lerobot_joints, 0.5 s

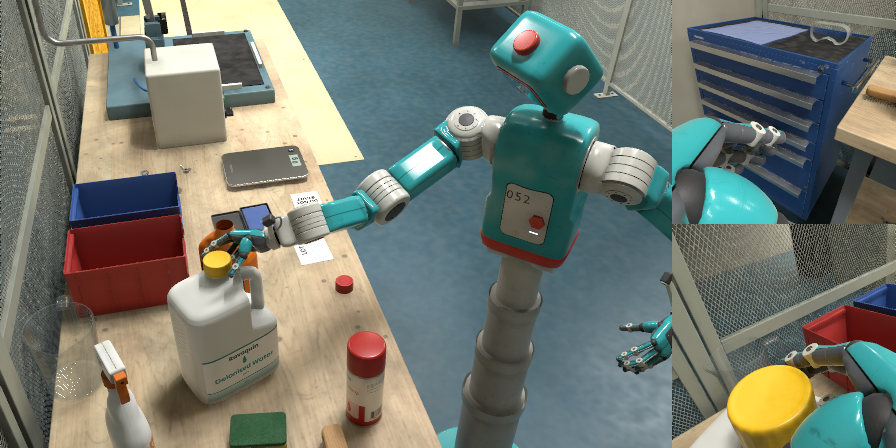R joints 64 25 -11 49 -26 -57 124, 530 -381 263, 89 -17 -42, -19 -98 0, 55, tips 10 -1 82, 15 63 83, 4 63 83, -7 27 43, -14 26 39. L joints -31 44 39 120 98 -57 20, 266 237 172, 14 -81 -57, -98 -17 0, 63, tips 10 8 81, 14 -70 82, 3 -70 83, -8 -70 80, -19 -69 68. Torso joints 486. Camera 1174 227 988, -69 -41 -60, -51 86 0
{"right_j1.pos": 63.9, "right_j2.pos": 25.1, "right_j3.pos": -11.5, "right_j4.pos": 48.9, "right_j5.pos": -25.7, "right_j6.pos": -56.6, "right_j7.pos": 123.6, "right_grip.pos": 86, "right_thumb_x.pos": 10.2, "right_thumb_y.pos": -1.5, "right_thumb_z.pos": 82.2, "right_index_x.pos": 15.2, "right_index_y.pos": 63.3, "right_index_z.pos": 83.2, "right_middle_x.pos": 3.9, "right_middle_y.pos": 63.0, "right_middle_z.pos": 82.7, "right_ring_x.pos": -6.5, "right_ring_y.pos": 26.8, "right_ring_z.pos": 43.1, "right_little_x.pos": -13.9, "right_little_y.pos": 25.6, "right_little_z.pos": 38.6, "left_j1.pos": -31.2, "left_j2.pos": 44.3, "left_j3.pos": 39.0, "left_j4.pos": 120.3, "left_j5.pos": 98.5, "left_j6.pos": -56.6, "left_j7.pos": 19.6, "left_grip.pos": 100, "left_thumb_x.pos": 9.9, "left_thumb_y.pos": 7.7, "left_thumb_z.pos": 81.3, "left_index_x.pos": 13.9, "left_index_y.pos": -69.5, "left_index_z.pos": 82.1, "left_middle_x.pos": 2.6, "left_middle_y.pos": -69.9, "left_middle_z.pos": 82.7, "left_ring_x.pos": -8.3, "left_ring_y.pos": -70.2, "left_ring_z.pos": 80.2, "left_little_x.pos": -18.6, "left_little_y.pos": -68.7, "left_little_z.pos": 67.6, "t1.pos": 485.6}

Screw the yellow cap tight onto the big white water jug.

{"right_j1.pos": 60.2, "right_j2.pos": 37.8, "right_j3.pos": -9.4, "right_j4.pos": 49.9, "right_j5.pos": 27.4, "right_j6.pos": -38.8, "right_j7.pos": 76.9, "right_grip.pos": 86, "right_thumb_x.pos": 10.2, "right_thumb_y.pos": -1.4, "right_thumb_z.pos": 82.2, "right_index_x.pos": 15.2, "right_index_y.pos": 63.2, "right_index_z.pos": 83.2, "right_middle_x.pos": 3.9, "right_middle_y.pos": 62.9, "right_middle_z.pos": 82.8, "right_ring_x.pos": -6.6, "right_ring_y.pos": 27.0, "right_ring_z.pos": 42.8, "right_little_x.pos": -14.4, "right_little_y.pos": 25.6, "right_little_z.pos": 39.1, "left_j1.pos": -31.1, "left_j2.pos": 44.4, "left_j3.pos": 38.8, "left_j4.pos": 120.2, "left_j5.pos": 98.4, "left_j6.pos": -56.6, "left_j7.pos": 19.7, "left_grip.pos": 100, "left_thumb_x.pos": 9.9, "left_thumb_y.pos": 7.6, "left_thumb_z.pos": 81.3, "left_index_x.pos": 13.9, "left_index_y.pos": -69.4, "left_index_z.pos": 82.1, "left_middle_x.pos": 2.6, "left_middle_y.pos": -69.7, "left_middle_z.pos": 82.7, "left_ring_x.pos": -8.3, "left_ring_y.pos": -70.2, "left_ring_z.pos": 80.2, "left_little_x.pos": -18.6, "left_little_y.pos": -68.6, "left_little_z.pos": 67.6, "t1.pos": 485.6}
